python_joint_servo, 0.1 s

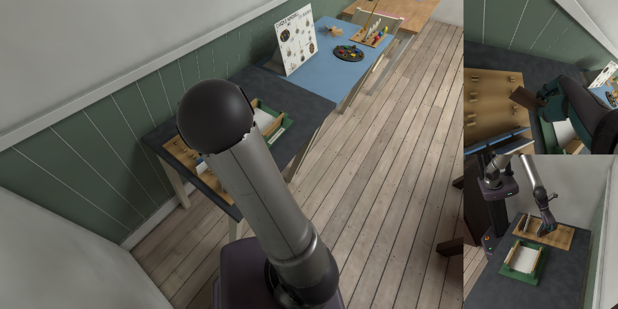R joints -47 39 -36 92 33 21 -11, 612 207 140, -1 -2 -100, 99 14 -2, 7, tips 15 36 124, 24 57 126, 6 58 126, -10 42 56, -22 41 51. Torso joints 705. Camera 15 152 731, 58 -2 -81, -4 -100 0
arm.servo_j([-0.828, 0.687, -0.630, 1.614, 0.577, 0.366, -0.187])
arm.gripper.move(0.007)
arm.move_thumb(0.015, 0.036, 0.124)
arm.move_index(0.024, 0.057, 0.126)
arm.move_middle(0.006, 0.058, 0.126)
arm.move_ring(-0.010, 0.042, 0.056)
arm.move_little(-0.022, 0.041, 0.051)
torso.move(0.705)

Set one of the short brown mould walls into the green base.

arm.servo_j([-0.976, 0.796, -0.910, 1.612, 0.554, 0.451, 0.153])
arm.gripper.move(0.000)
arm.move_thumb(0.017, 0.054, 0.118)
arm.move_index(0.022, 0.050, 0.123)
arm.move_middle(0.006, 0.048, 0.122)
